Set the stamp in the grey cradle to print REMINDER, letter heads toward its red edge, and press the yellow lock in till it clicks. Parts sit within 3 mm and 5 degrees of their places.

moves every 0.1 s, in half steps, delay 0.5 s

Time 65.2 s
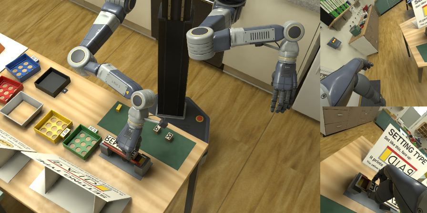C554 R480828434502600500446501416015t516526624i515565625m507545563r490543556l478542550e431777506 L605776463500600500513500599096t515512623i521394624m504394625r487393622l472396602e539735488

R501502503t500499500i500499500
Rt500498500i500501500
R499498502t500498500i500503500
Rt500497500i500504500
R499494502t500496500i500506500m500499503r500499502l500499501
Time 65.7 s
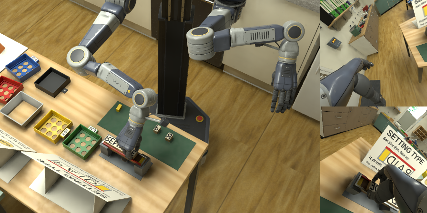C554 R480828434501600499446500416015t516526624i515566625m507545563r490543556l478542550e431777506 L605776463500600500513500599096t515512623i521394624m504394625r487393622l472396602e539735488

R500484504t500497500m500499506r500497503l501498505
R501476506m500498507r500499505l500498504
R501472503500498500500m499500506r500499503l500500504
R501474503500494500500m499500505r500500502l500499504
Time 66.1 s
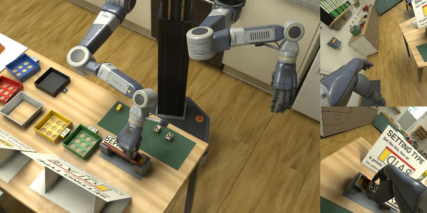C554 R480828434501600499446500416019t515523624i515569625m507545563r490543556l478542550e431777506 L605776463500600500513500599096t515512623i521394624m504394625r487393622l472396602e539735488

R507482507500484500500r500500502l501499504
R514492511500470500500m500500502r500500502
R516498515500456500500r500500502e473496516
R522500521500442500500r500500502l500500501e464496523
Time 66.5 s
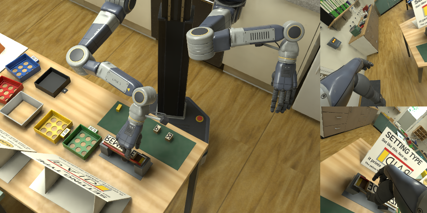C554 R480824434502600499446500416023t515520624i515573625m507543571r490541560l478540555e430776506 L605776463500600500513500599096t515512623i521394624m504394625r487393622l472396602e539735488

R526498526500430500500r500500502e461498528
R530498531500420500500r500500502e462500530
R534498533500410500500e466498528
R537500535500404500500r500499501e473492521
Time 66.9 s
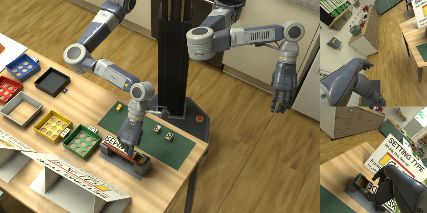C554 R482822436501600500466500406024t515520624i515573625m506543574r490541563l479539559e426775508 L605776463500600500513500599096t515512623i521394624m504394625r487393622l472396602e539735488

R538500533500406500500e486486508
R537500528499410497500e501498498
R536500530499410497500e516512489
R536500532501408498500e532520480
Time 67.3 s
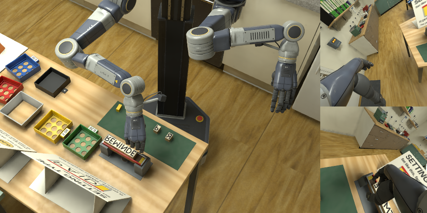C554 R489822442500600501526501403024t515520624i515573625m506543574r490541565l478539559e418774514 L605776463500600500513500599096t515512623i521394624m504394625r487393622l472396602e539735488

R535502534500406500500e545518469
R538508533500404500500e558510461
R539514532500404500500e571506455
R536520532500408500500e575498455
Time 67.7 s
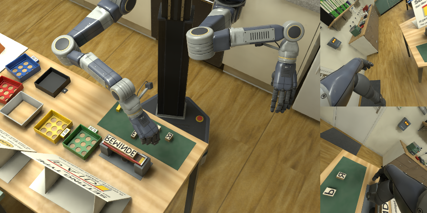C554 R497822449500600500582500443024t515520624i515573625m506543574r490540566l478539559e417773514 L605776463500600500513500599096t515512623i521394624m504394625r487393622l472396602e539735488

R533524530500416500500e576496463
R526528526498428499500e572498468
R523532524498438499500e568500474
R519532522500446500500e565500480
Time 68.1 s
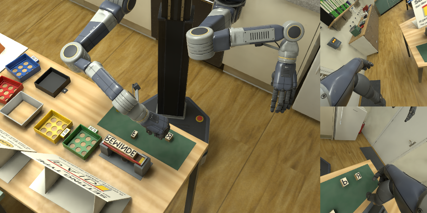C554 R505824455499600501599500511024t515520624i515573625m506543574r490540566l478539559e429776506 L605776463500600500513500599096t515512623i521394624m504394625r487393622l472396602e538735488

R517528518500456500500e557498484
R511524512500468500500e542492489
R506520509499478502500
R503516507499486502500
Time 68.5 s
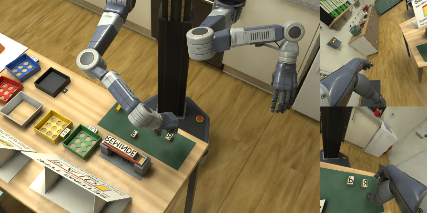C554 R511830461500600500578500563024t515520624i515573625m506543574r490540566l478539559e444776499 L605776463500600500513500599096t515512623i521394624m504394625r487393622l472396602e538735488

R501512506500492500500
R500510504
hold
hold
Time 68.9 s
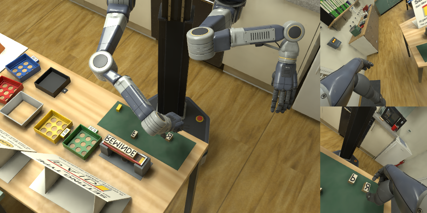C554 R514836464500600500558500581024t515520624i515573625m506543574r490540566l478539559e454775497 L606776463500600500513500599096t515512623i521394624m504394625r487393622l472396602e538735488

R498500503
hold
hold
R501498503
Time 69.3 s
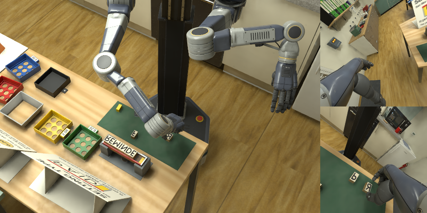C554 R515838464500600500555500583024t515520624i515573625m506543574r490540566l478539559e455776497 L605776463500600500513500599096t515512623i521394624m504394625r487393622l472396602e539735488

hold
R499502502498498499500
R499514502498496499500
R499526502500496500500
R501528503
R501522503
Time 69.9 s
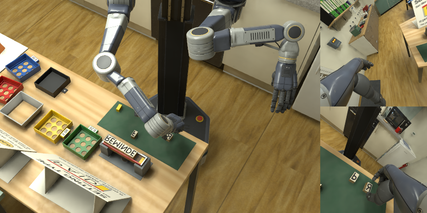C554 R515839464500600500555500583024t515520624i515573625m506543574r490540566l478539559e455776497 L605776463500600500513500599096t515512623i521394624m504394625r487393622l472396602e539735488

R499512502
hold
hold
Rt500503500i500498500
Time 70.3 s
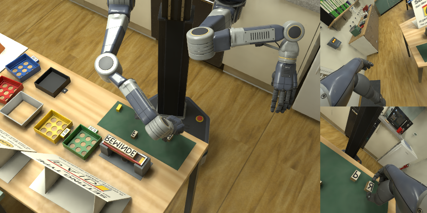C554 R515843464500600500553500585024t515520624i515573625m506543574r490540566l478539559e458778497 L605776463500600500513500599096t515512623i521394624m504394625r487393622l472396602e539735488

Rt500505500i500495500
hold
Rt500504500i500495500
Rt500504500i500495500
Rt500504500i500495500
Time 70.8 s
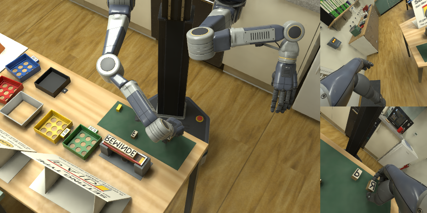C554 R515845464500600500553500585023t515520624i515573625m506543574r490540566l478539559e458778497 L605776463500600500513500599096t515512623i521394624m504394625r487393622l472396602e539735488

Rt500502499i500497499
Rt500507498i501492498m500500498r500501499l501500499
Rt501513497i502487496m500500497r500500497l501500497
Rt501514496i502487496m500500497
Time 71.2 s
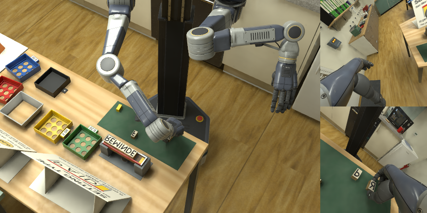C554 R515845464500600500553500585015t516525625i515568626m506543574r490540566l478539559e458778497 L605776463500600500513500599096t515512623i521394624m504394625r487393622l472396602e539735488

Rt501515496i502486496m500500497r500500497l501500497
R501486503m500500497r500500497l501500498
R499472502i501486496m500500497r500500497l500500498
R497452501500502500500t501514497m500500497r500500497l500500498
R496438500500506500500e480468494
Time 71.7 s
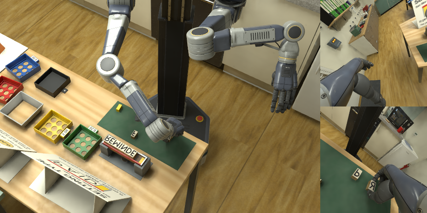C554 R515845464500600500553500585014t515526624i516566625m506544571r490540563l479539557e458778497 L605776463500600500513500599096t515512623i521394624m504394625r487393622l472396602e539735488

R493432496500518500500m500500497r499501497l500501498
R490432494500530500500
R484442488499542502500
R481456481499554502500m500501498r500501499l500501499
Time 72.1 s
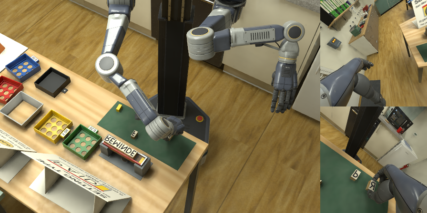C554 R515839464500600500554500584013t515526624i515566625m506544567r491540560l479539554e457776497 L605776463500600500513500599096t515512623i521394624m504394625r487393622l472396602e539735488

R479472477499566502500e438496520
R474486474499574502500e434502527
R470496472499582502500r500502499l500501499e433504531
R470500472498588503500e436502533
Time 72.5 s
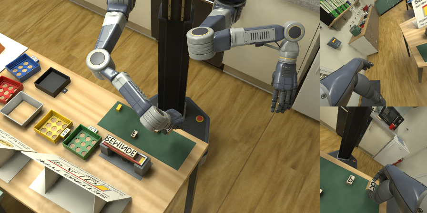C554 R513825461499600499571501571013t515526624i515566625m506544565r490541557l479540552e447771497 L605776463500600500513500599096t515512623i521394624m504394625r487393622l472396602e539735488

R470500469500594504500e441494534
R469498466501598503500e453482525
R471496467501596503500e466472516
R472496470501592503500
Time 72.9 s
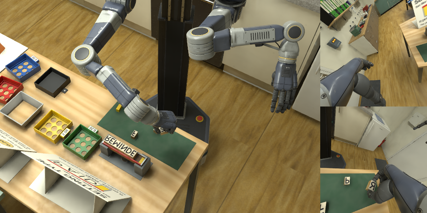C554 R507821455497600499597503522014t515526624i515566625m506545563r490542556l478541551e433771503 L605776463500600500513500599096t515512623i521394624m504394625r487393622l472396602e539735488

R472498470502592501500e493490503
R471498467502594501500
R471500467503592502500
R472500470503588502500
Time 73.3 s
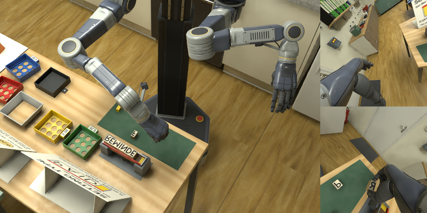C554 R500821447494600503588506452014t515526624i515566625m506545563r490543556l478542551e422767508 L605776463500600500513500599096t515512623i521394624m504394625r487393622l472396602e539735488

R474500474503582502500e531488477
R476498475502574501500e538490474
R479498477502566501500e539492475
R483498482503558499500
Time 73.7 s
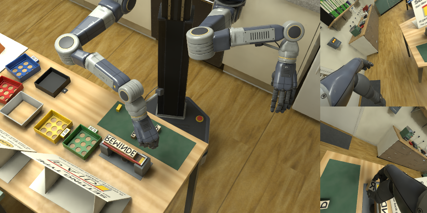C554 R494821440497600508536509407014t515526624i515566625m506545563r490543556l478542551e422764508 L605776463500600500513500599096t515512623i521394624m504394625r487393622l472396602e538735488

R485498486503546499500
R486500489502536501500
R490500494502528501500
R495498497500522500500
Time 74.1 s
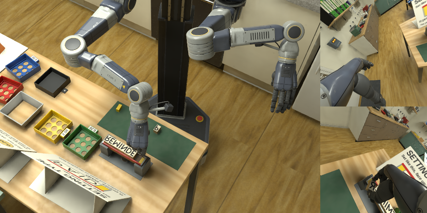C554 R489821434502599510481510402014t515526624i515566625m506545563r490543556l478542551e429762503 L605776463500600500513500599096t515512623i521394624m504394625r487393622l472396602e538735488

R497498498500514500500
R497500501500506500500
R499500502500502500500
hold
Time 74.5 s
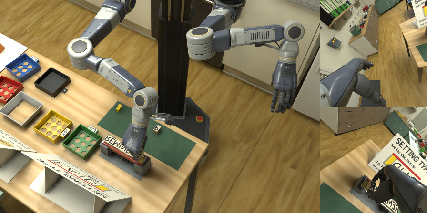C554 R486821431506599511453512413014t515526624i515566625m506545563r490543556l478542551e435762500 L605776463500600500513500599096t515512623i521394624m504394625r487393622l472396602e538735488

hold
R497508501
R494518501
R496522502
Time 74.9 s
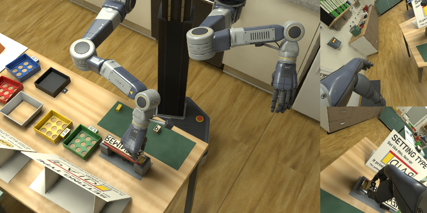C554 R485821430507599510447512416014t515526624i515566625m506545563r490543556l478542551e436762500 L605776463500600500513500599096t515512623i521394624m504394625r487393622l472396602e539735488

R499518502e503504499
R498512499
R497504498
R495502504493502503500
R495504508489502507500
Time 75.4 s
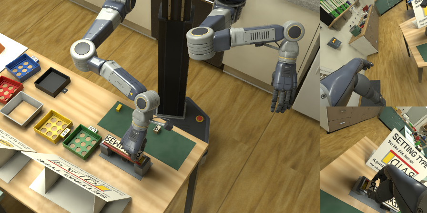C554 R485824430506599510447512416014t515526624i515566625m506545563r490543556l478542551e436764500 L605776463500600500513500599096t515512623i521394624m504394625r487393622l472396602e539735488

R495506511487500509500
R495506511487500509500
R497502508492500505500
hold
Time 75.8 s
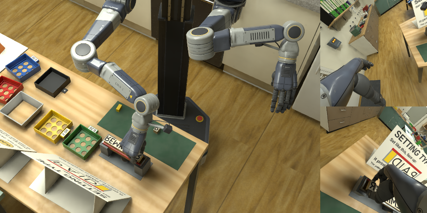C554 R485827430506599510447512416014t515526624i515566625m506545563r490543556l478542551e436764500 L605776463500600500513500599096t515512623i521394624m504394625r487393622l472396602e539735488

hold
R500500504t500508498i501494498
R500502504t500499500i500499500
R498500503t500498500i500501500
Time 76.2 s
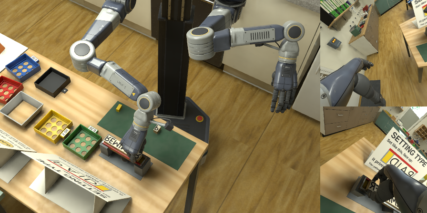C554 R484828431500600500446501416014t515526624i515566625m506545563r490543556l478542551e435765501 L605776463500600500513500599096t515512623i521394624m504394625r487393622l472396602e539735488

R499498502t500497500i500502500
R499498502t500497500i500504500
R499494502t500496500i500506500m500499503r500499502l500499501
R499484502m500500506r500497503l501497503
R501476503m500500506r500498506l500499504
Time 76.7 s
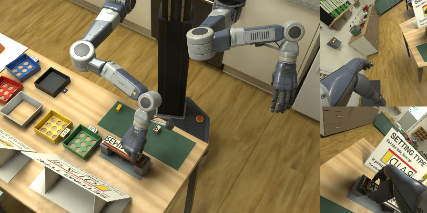C554 R484828431500600500446500416016t515524624i515567625m506545563r490543556l478542551e435765501 L605776463500600500513500599096t515512623i521394624m504394625r487393622l472396602e539735488

R500474504m500500506r500499504l500499503
R497474512m500499505l500501504e492482502
R492482528r500500502l501499504
R486492548500498500500m500500502l501499504
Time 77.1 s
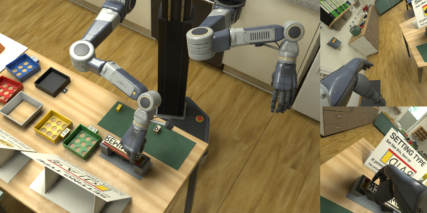C554 R483827431500600500446501416023t515520624i515573625m506544566r490541558l478540552e434765501 L605776463500600500513500599096t515512623i521394624m504394625r487393622l472396602e539735488

R478496569500496500500r500500502
R472498586500496500500m500500501r500500502e442498536
R465500604500496500500r500500502e436496545
R462500613500494500500r500500502e435502554
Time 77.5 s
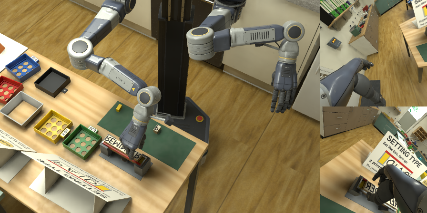C554 R483822434500600500446500416024t515520624i515574625m506543573r490540562l478540557e432762501 L605776463500600500513500599096t515512623i521394624m504394625r487393622l472396602e539735488

R461502617502494501500e434502560
R462504620502494501500e442502562
R466514618502494501500e449504562
R468524610502494501500e453506563
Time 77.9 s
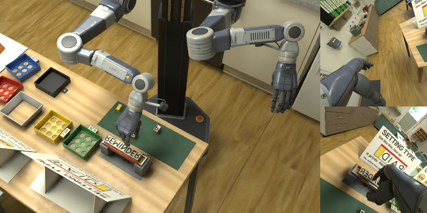C554 R477821452500600499449500414024t515520624i515574625m506543574r490540565l479539560e419761509 L605776463500600500513500599096t515512623i521394624m504394625r487393622l472396602e539735488

R472532596e462508556
R477538582501496498500e470510555
R482540566e479510544
R485540550502498501500
